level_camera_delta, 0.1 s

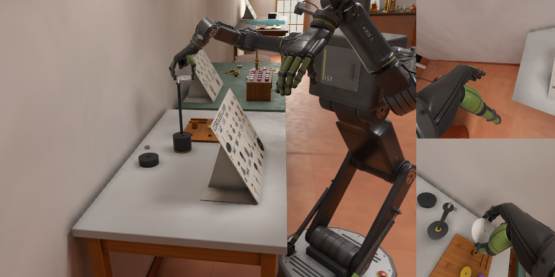R -115 416 1628, 0 100 0, -99 0 15, 59, tips 15 10 125, 24 84 126, 7 84 125, -10 42 56, -22 42 51. L 212 272 951, 0 100 0, 82 0 57, 96, tips 15 12 123, 21 -106 124, 4 -106 125, -13 -107 122, -28 -104 102. Base. Camera 708, -1 40 92, 100 3 0

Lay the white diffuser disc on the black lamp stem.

R492461480500488500485t501517498i499493499m500490498r500500500l500500500 L500500500 B500500500
